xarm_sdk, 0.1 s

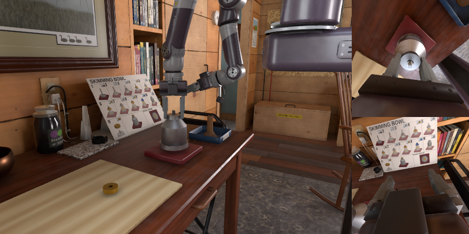R 513 -188 972, 93 0 -37, 0 -100 0, 94. L 453 37 910, 0 0 -100, -88 -47 0, 49. Base. Camera 12 752 1103, 50 -83 -23, -86 -52 -1
right.set_servo_cartesian([512.8, -188.0, 971.8, -179.4, -68.0, -0.8])
right.set_gripper_position(850)
left.set_servo_cartesian([453.2, 37.3, 910.0, 179.9, 0.0, -62.2])
left.set_gripper_position(439)
base.move(0.0, 0.0, 0.0)

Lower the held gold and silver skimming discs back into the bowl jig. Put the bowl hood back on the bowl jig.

right.set_servo_cartesian([512.9, -188.3, 971.6, -179.5, -68.0, -0.7])
left.set_servo_cartesian([452.9, 35.5, 909.6, 179.9, 0.1, -62.2])
left.set_gripper_position(647)
base.move(0.1, -0.1, 0.0)
